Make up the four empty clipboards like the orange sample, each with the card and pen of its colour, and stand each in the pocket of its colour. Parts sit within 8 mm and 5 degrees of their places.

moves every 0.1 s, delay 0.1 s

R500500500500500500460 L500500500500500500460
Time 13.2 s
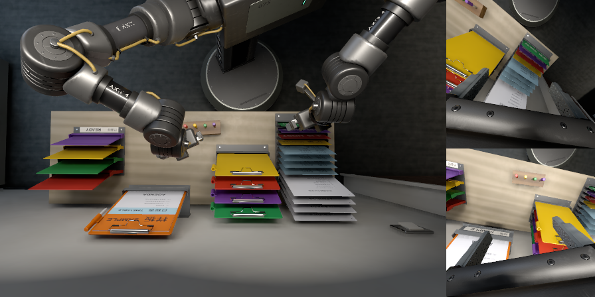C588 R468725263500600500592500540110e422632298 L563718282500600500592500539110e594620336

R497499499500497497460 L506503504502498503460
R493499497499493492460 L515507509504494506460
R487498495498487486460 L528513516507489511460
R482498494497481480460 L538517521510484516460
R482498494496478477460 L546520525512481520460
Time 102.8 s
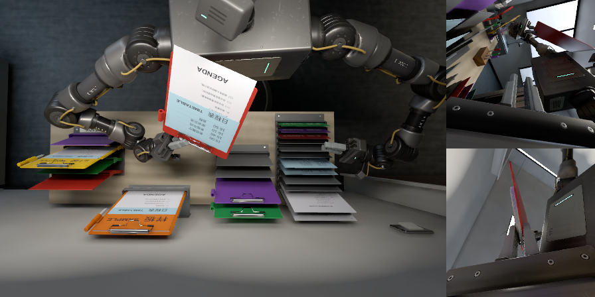C588 R472727268577437513534557574012e368737294 L598769265401497513510417555014e665722313

L542548513470491502500
L539551514470492502500
L533553513471493501500
L523554512473496500500
L514553510475498498500
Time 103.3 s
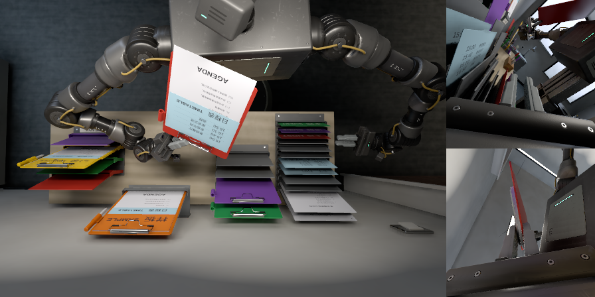C588 R472727268577437513534557574012e368737294 L615792271400497501503450587014e662731311

L505544508480499498500
L501533506486500498500
L499518503492500499500
L499507501497500499500
L499501500
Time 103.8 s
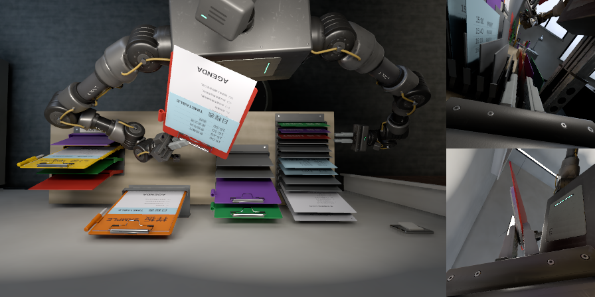C588 R472727268577437513534557574012e368737294 L618809275400500501501475597014e656742309

hold
hold
L492500499
L484500499
L481500500
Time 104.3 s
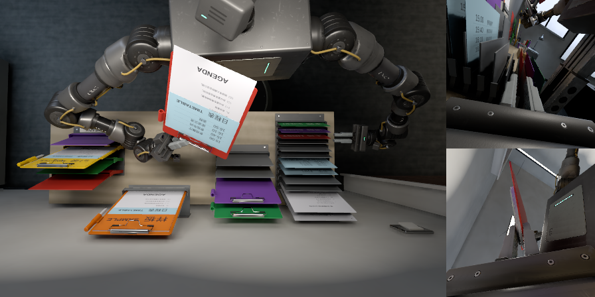C588 R472727268577437513534557574012e368737294 L616809274400500501501474597014e657741309

L483499500500500500486
L489499500
hold
hold
L501498499
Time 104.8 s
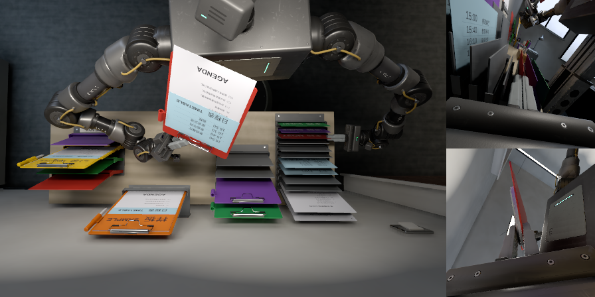C588 R472727268577437513534557574012e368737294 L610809275400500501501474597000e657741310

R500499500 L500488497
L500474494
L500460492499500500500
L500452490498500500500
L499446489
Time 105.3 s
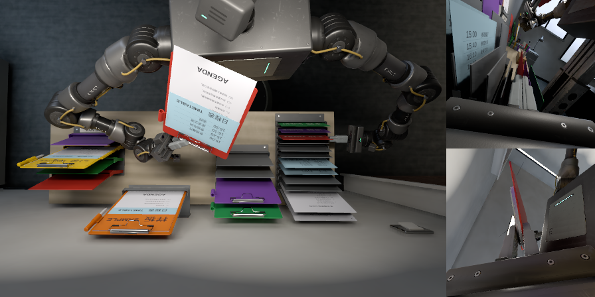C588 R472727268577437513534557574012e368737294 L610797272400500501501475597000e663730314

L497444488500500501500
L492450488506500501500
L484457486513500502500
L474464484523500502500
L466467481531500503500e499509507
